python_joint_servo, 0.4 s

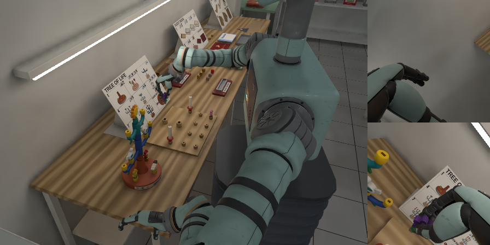R joints 10 61 -14 134 71 -110 94, 372 -313 297, -3 1 -100, 97 -24 -3, 7, tips 14 28 105, 19 47 107, 4 49 105. L joints 49 74 -106 135 -3 -89 145, 348 262 206, 42 0 -91, -91 0 -42, 81, tips 13 10 103, 18 -89 104, 3 -90 105. Torso joints 444. Base. Camera 178 705 925, 9 -80 -60, -99 -11 0
right.servo_j([0.174, 1.058, -0.238, 2.347, 1.241, -1.912, 1.637])
right.gripper.move(0.007)
right.move_thumb(0.014, 0.028, 0.105)
right.move_index(0.019, 0.047, 0.107)
right.move_middle(0.004, 0.049, 0.105)
left.servo_j([0.862, 1.290, -1.842, 2.351, -0.046, -1.545, 2.529])
left.gripper.move(0.081)
left.move_thumb(0.013, 0.010, 0.103)
left.move_index(0.018, -0.089, 0.104)
left.move_middle(0.003, -0.090, 0.105)
torso.move(0.444)
base.move(0.000, 0.000, 0.000)

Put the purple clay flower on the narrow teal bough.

right.servo_j([0.573, 1.018, -0.394, 2.212, 1.478, -2.128, 1.809])
right.gripper.move(0.000)
right.move_thumb(0.017, 0.043, 0.099)
right.move_index(0.017, 0.035, 0.101)
right.move_middle(0.004, 0.044, 0.103)
left.servo_j([0.862, 1.291, -1.843, 2.351, -0.047, -1.544, 2.529])
